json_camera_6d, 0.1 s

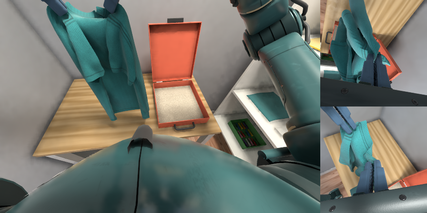R -102 -218 223, -64 13 76, 21 -92 34, 5. L -207 -205 215, 19 24 95, -38 -88 30, 3. Base. Camera 532, 0 -60 -80
{"right": {"position": [-0.102, -0.218, 0.223], "rotation": [-0.739, -0.375, -0.560, 0.210, -0.917, 0.338], "gripper": 0.005}, "left": {"position": [-0.207, -0.205, 0.215], "rotation": [-0.905, 0.418, 0.072, -0.381, -0.876, 0.296], "gripper": 0.003}, "base": [0.000, 0.000, 0.000]}

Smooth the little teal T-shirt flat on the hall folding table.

{"right": {"position": [-0.099, -0.190, 0.209], "rotation": [-0.726, -0.383, -0.571, 0.198, -0.912, 0.359], "gripper": 0.006}, "left": {"position": [-0.204, -0.176, 0.202], "rotation": [-0.913, 0.404, 0.050, -0.368, -0.872, 0.324], "gripper": 0.000}, "base": [0.000, 0.000, 0.000]}
